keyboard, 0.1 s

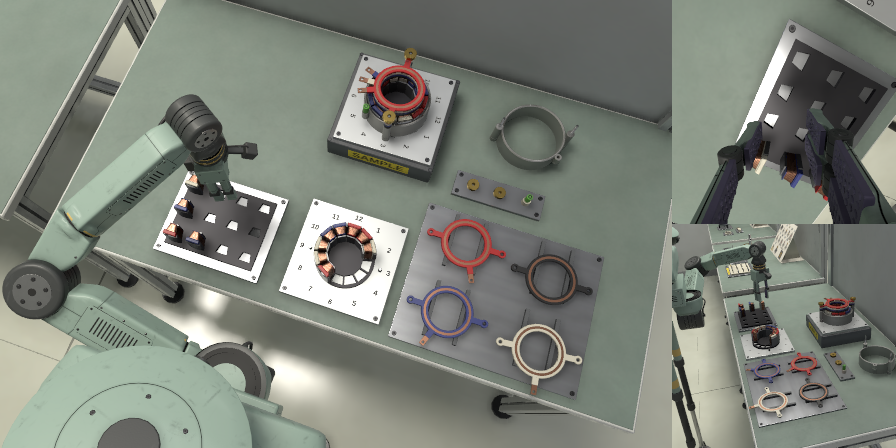R -229 1062 440, 0 100 0, 12 0 -99, 42. Base. Camera 1193, 0 95 31, 100 0 0

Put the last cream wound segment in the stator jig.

> a20 f4 w8 e6
